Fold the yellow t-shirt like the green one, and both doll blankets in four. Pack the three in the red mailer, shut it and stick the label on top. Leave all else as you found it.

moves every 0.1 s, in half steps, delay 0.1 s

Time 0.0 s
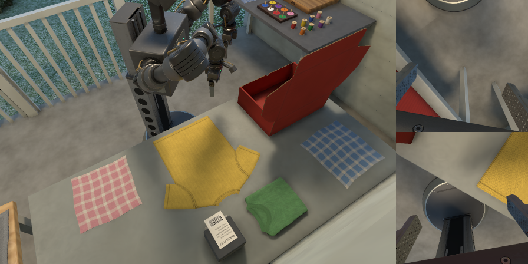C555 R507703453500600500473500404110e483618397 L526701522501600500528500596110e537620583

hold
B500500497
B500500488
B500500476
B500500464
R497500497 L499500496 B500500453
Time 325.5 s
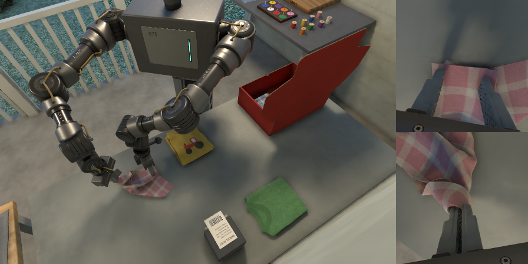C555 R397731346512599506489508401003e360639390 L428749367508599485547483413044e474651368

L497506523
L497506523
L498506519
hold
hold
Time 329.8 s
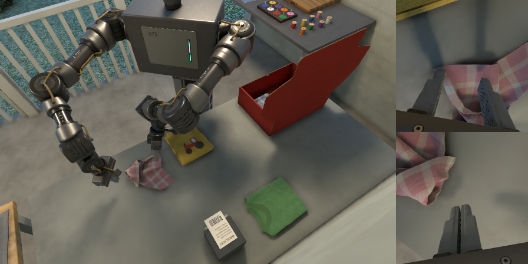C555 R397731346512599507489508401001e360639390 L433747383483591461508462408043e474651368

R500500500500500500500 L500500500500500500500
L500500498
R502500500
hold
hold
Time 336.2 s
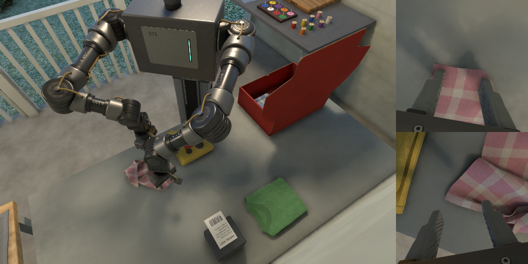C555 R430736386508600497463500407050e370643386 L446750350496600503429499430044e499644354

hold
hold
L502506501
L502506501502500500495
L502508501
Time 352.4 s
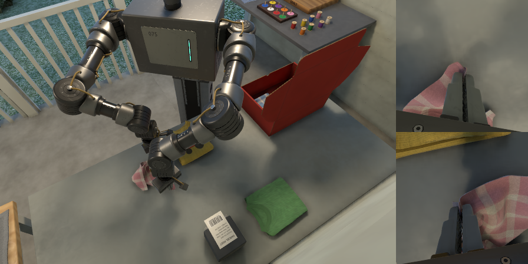C555 R437736377504600499556497417004e382639382 L453736340495600505429500430002e507634350

R467446483498486499500 L489446496502488500500e498462500
R463448482498486499500 L491440496502488501500e506458499
R462448480498484499500 L493440496502488501500
R462448478498484499500 L495440495500486502500
R464452480496480499500 L498448499500482500500
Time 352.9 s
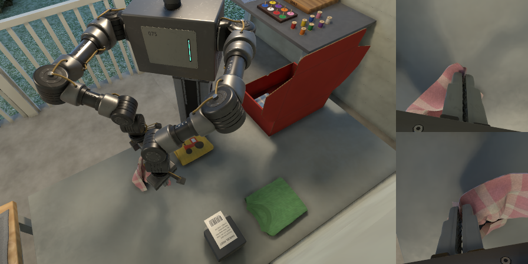C555 R429722373505600497566495425004e373627384 L451722338494600506436501423002e508625350

R466450477493476497500e463452519 L500446498498478500500
R469450472493474497500 L502450500498476500500
R471448466493472496500 L506448499496476499500
R473448463493472496500 L506450499496474499500
R474450459493472496500 L506450499496474499500
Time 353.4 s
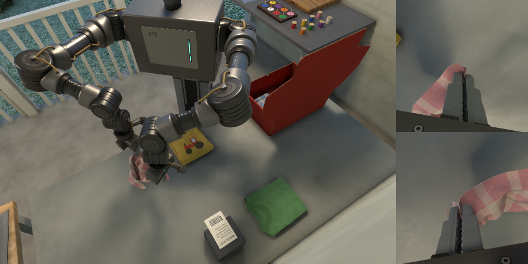C555 R421710366509599493580489441004e363616389 L451709338493600502452498412002e511618350

R476452458491472498500 L506452501496474501500
R480452457491472498500 L508452500496474501500
R484454459491472496500 L508454500496474499500
R486456456493472496500 L508456498496474499500e508466506
R488458458491472498500 L508458498494474499500e510468506
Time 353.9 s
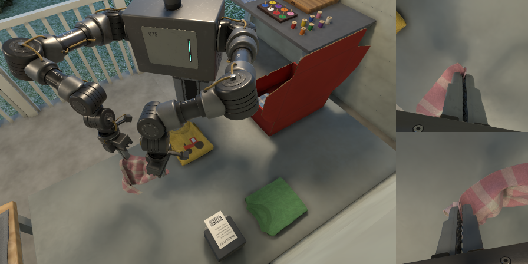C555 R416698355514598489591483463003e358609393 L453697338493600496473495404002e515610350

R490460459491472498500 L508460498494474501500e510462508
R496462458489470498500 L510462498492472502500e507456511
R499462453489470498500 L510462498490472500500e505456513
R501462452489470498500 L510462500490472500500e505466511
R503464450489470498500 L510464500492472500500e507462513
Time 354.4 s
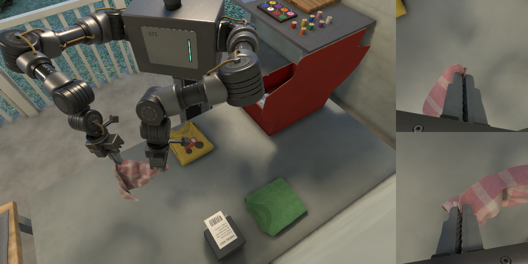C555 R414688344519597485597480489003e357603395 L455687337494599488496487401002e517601353

R506464447489470498500 L510466498490470502500e502456516
R510470446490472500500 L510470498490472502500e499462515
R514474447488470501500 L512474497490472500500e499470513
R516478447487470499500 L511476493490472500500e495472514
R521480448487474499500 L512480489490474500500e491468516
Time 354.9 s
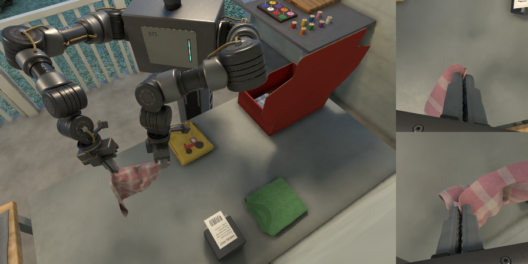C555 R416680331524596482596479516003e363599393 L458680337497598478520479404002e518592356

R523484447488478501500 L511484487488476501500e495474514
R526486445486478501500 L514486480486478501500e498482509
R530486442486478501500 L519488475486478501500
R529488438486480501500 L521490468488478501500
R529492440486480501500 L521492468488478501500
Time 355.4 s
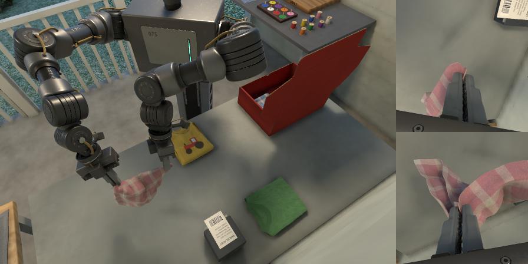C555 R422676317527593477591482537003e373599389 L461676332501595468539470413002e517586359

R525496449488482501500 L518494471488482501500e497492505
R520496462492488500500 L513496478492488500500e494488508
R510498481496494499500 L506498488496494499500
R504498493
hold
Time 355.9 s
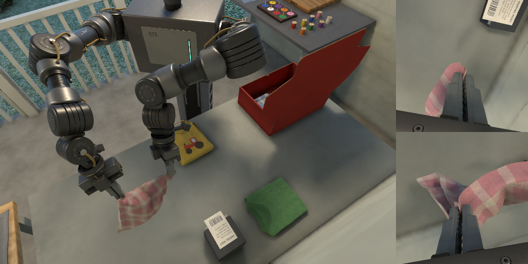C555 R427675308530592474586485549003e384601385 L465675326505592462549464420002e516585360

R500500500498500500500
hold
hold
hold
hold
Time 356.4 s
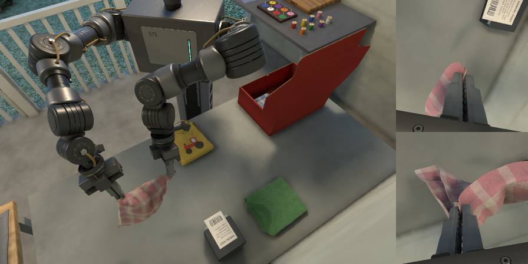C555 R428676308530592473586486549003e383601385 L465675326505592462549464420002e516585360

hold
hold
hold
hold
hold
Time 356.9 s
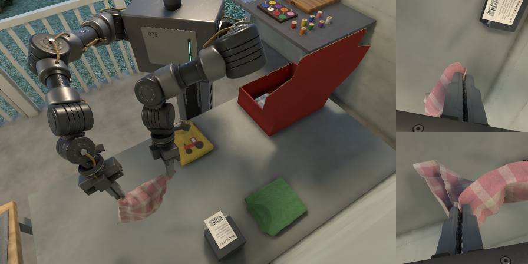C555 R427676308530592473586486549003e383601385 L465675326505592462549464420002e516585360

hold
hold
hold
hold
hold
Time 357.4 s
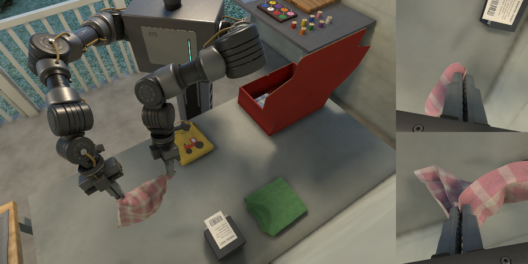C555 R427676308530592473586486549003e383601385 L465675326505592462549464420002e516585360

hold
hold
R507510513 L499488506
R516522523500500500505 L499476513
R517530527 L500466518
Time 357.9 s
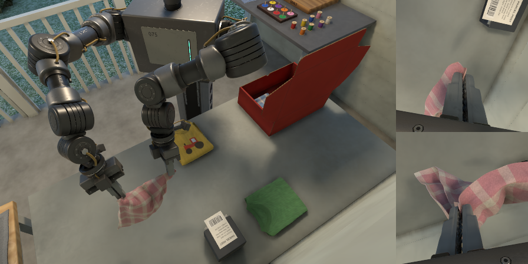C555 R428677309530592473586486549003e383602386 L465674327505592462549464420002e516584360

R512526524500500500521 L501466520
R506520515 L500470518e502472516
R502514508502500500522 L499476513e498472517
R499510504 L498480511e499478515
R497508505502502500503 L500484510e504484509
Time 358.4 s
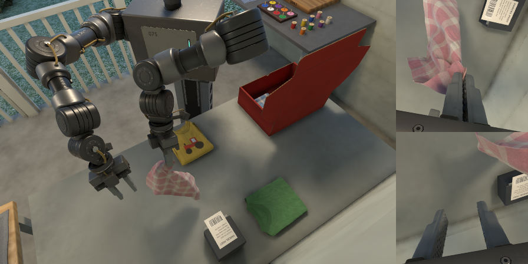C555 R430682313530592474586486548040e380604386 L465666331505592461549464420002e517578363

R494506508507514496500 L501484514503504503500
R488506511515524492500 L500482516505508505500
R483506514519530492500 L500482516506510507500
R476504514519532492504 L500484516506510507500
R471504515519534492500 L500486518506510509500
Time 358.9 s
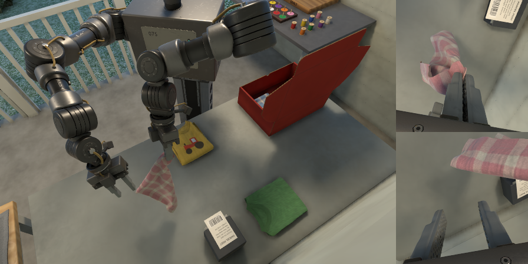C555 R427684315530593478592478532046e378605386 L465662334500593464545468417002e521575365

R467504518521534491500 L499484521508510508500
R466504520521532491500 L501484520508510506500
R466502520521532491503 L500486518508510506500
R470504521519532492500 L500488516506510507500
R474506522519532492500 L499490515508510508500
